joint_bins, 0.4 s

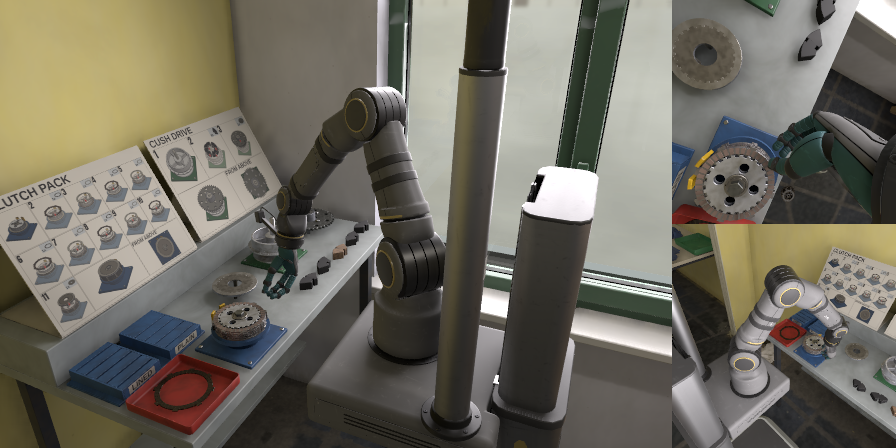R joints 41 22 18 121 9 39 81, 413 -81 97, 30 70 -65, -25 -60 -76, 9, tips 13 28 105, 20 50 105, 5 50 106. Torso joints 569. Base. Camera -182 780 744, 40 -81 -42, -90 -43 -2

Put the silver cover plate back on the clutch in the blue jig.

125 127 127 128 125 128 132 30 128 128 128 128 128 128 128 128 128 128 128 128 128
